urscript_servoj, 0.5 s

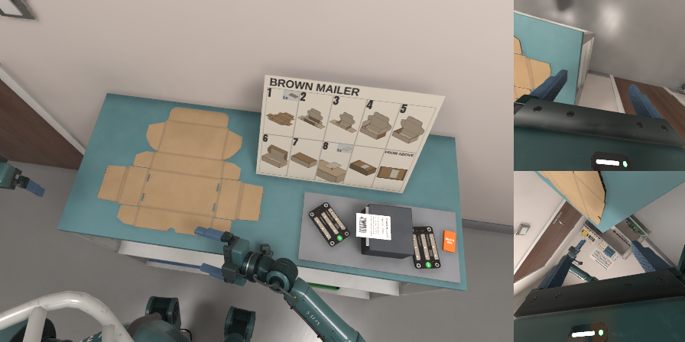R joints 7 52 -33 133 -88 36 -101, 319 -42 69, 19 94 -27, -60 -11 -79, 110. L joints -25 108 23 104 105 -84 21, 395 435 128, 0 0 -100, 0 100 0, 110. Torso joints 355. Base. Camera 194 -191 938, 38 5 -93, 14 -99 0
servoj([0.1240, 0.9148, -0.5815, 2.3294, -1.5343, 0.6351, -1.7667]) # right
rq_move(0) # right
servoj([-0.4317, 1.8770, 0.4035, 1.8194, 1.8300, -1.4590, 0.3599]) # left
rq_move(0) # left
set_torso([0.355])
set_base([0.000, 0.000, 0.0000])

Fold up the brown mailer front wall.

servoj([-0.0506, 1.0163, -0.5135, 2.4264, -1.5491, 0.4783, -1.7606]) # right
set_base([0.000, 0.000, -0.0003])
